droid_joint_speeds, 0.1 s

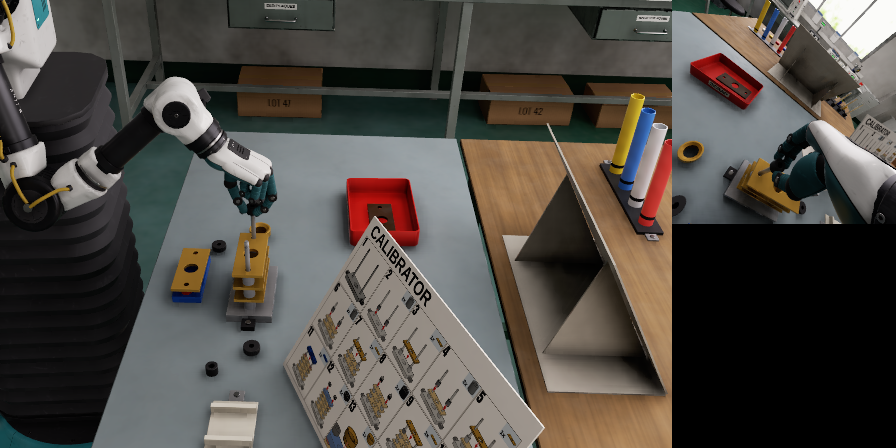R joints 9 17 122 10 -92 12, 456 -302 970, 3 -2 -100, 99 -10 3, 10, tips 15 31 124, 24 58 126, 7 54 125, -10 43 56, -22 42 51. Torso joints 400. Base. Camera 498 -1347 1683, 8 81 -58, 100 -8 3

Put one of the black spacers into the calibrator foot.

[-0.08, 0.02, -0.04, 0.01, 0.13, 0.01, 1.00, 0.000, 0.000, 0.000, 0.000, 0.000, 0.000, 0.000, 0.000, 0.000, 0.000, 0.000, 0.000, 0.000, 0.000, 0.000, 0.000, 0.000, 0.000, 0.00]
